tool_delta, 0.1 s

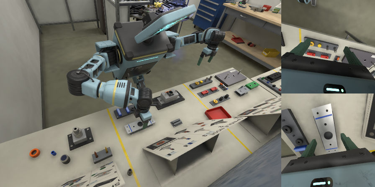R 58 679 414, -1 100 0, 45 1 -89, 80. L 552 573 905, -1 100 -1, 88 1 48, 110. Base. Camera 734, 6 73 68, 100 -8 0

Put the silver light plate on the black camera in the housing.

R499501519 L500500500 B500500500
